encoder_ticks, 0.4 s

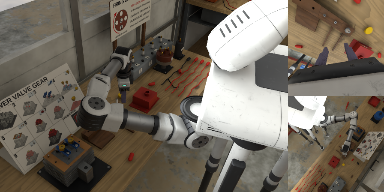R joints -30 107 83 119 72 88 -116, 593 -216 155, 0 1 -100, 45 -89 -1, 52. Torso joints 644. Base. Camera 256 667 957, 20 -74 -64, -95 -30 5
1705,3265,2996,3400,2868,3049,729,52,644,0,0,2048

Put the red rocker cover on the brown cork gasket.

1906,3256,3044,3347,2893,3023,756,52,644,0,0,2048
